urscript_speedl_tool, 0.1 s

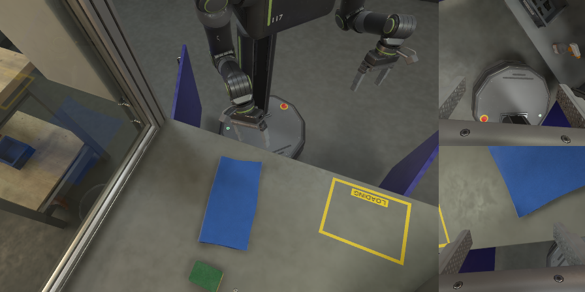R 42 825 446, 21 88 -42, -76 42 50, 99. L 459 813 649, -17 95 -27, -89 -27 -38, 110. Camera 1666, -8 88 46, 100 9 0

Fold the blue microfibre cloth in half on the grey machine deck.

speedl(in_tool([0.094, -0.056, 0.115, -0.19, -0.03, -0.33]), a=5) # right
rq_move(73) # right
speedl(in_tool([-0.003, -0.004, -0.002, 0.00, 0.00, 0.00]), a=5) # left
rq_move(0) # left
